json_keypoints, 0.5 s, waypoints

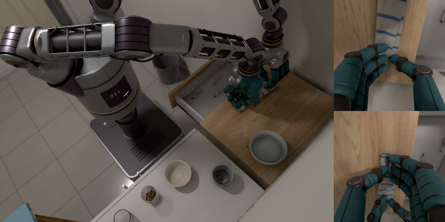R 603 438 191, 0 2 -100, -100 0 0, 0, tips 0 -15 230, 37 12 233, 0 13 234, -37 12 233. L 610 632 178, 17 0 -99, -99 0 -17, 6, tips 0 17 231, 37 -16 234, 0 -17 234, -37 -16 234. Camera 924 -135 1220, -46 22 -86, 65 74 -15
{"right": {"points": [602.8, 435.0, 310.8, 613.5, 437.7, 190.9, 593.1, 437.7, 190.8], "thumb": [0.0, -15.4, 229.6], "index": [36.8, 11.7, 232.9], "middle": [0.0, 13.3, 233.8], "ring": [-36.8, 12.1, 232.8]}, "left": {"points": [589.7, 632.1, 296.8, 597.1, 632.3, 176.3, 622.5, 632.2, 180.6], "thumb": [0.0, 17.4, 230.7], "index": [36.8, -16.1, 234.2], "middle": [0.0, -16.7, 234.2], "ring": [-36.8, -16.5, 234.2]}}

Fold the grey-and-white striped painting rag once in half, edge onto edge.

{"right": {"points": [608.4, 435.6, 327.4, 620.0, 437.6, 207.5, 599.6, 437.5, 207.3], "thumb": [0.0, -11.4, 228.6], "index": [36.9, 11.5, 232.9], "middle": [0.0, 10.5, 232.4], "ring": [-36.9, 11.1, 232.8]}, "left": {"points": [610.2, 631.7, 294.9, 598.1, 632.2, 174.0, 635.9, 632.1, 176.1], "thumb": [0.0, 27.1, 232.3], "index": [36.9, -25.3, 235.1], "middle": [0.0, -24.6, 234.8], "ring": [-36.9, -24.9, 235.2]}}
